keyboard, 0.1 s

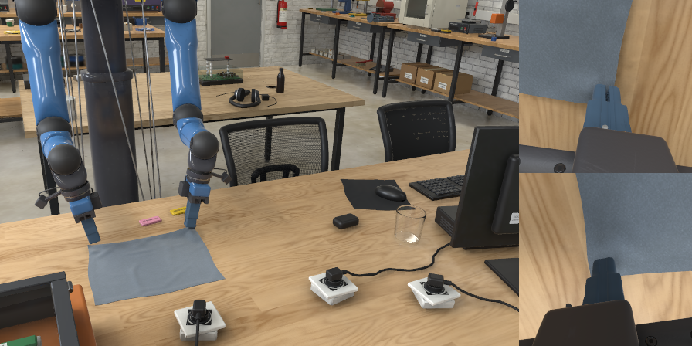R -406 661 1117, 21 98 3, 38 -5 -92, 0. L -169 661 1217, -17 98 -13, -38 5 92, 2. Camera 696, 1 38 92, 100 -4 0

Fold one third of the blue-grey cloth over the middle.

R> a3 w8 z30
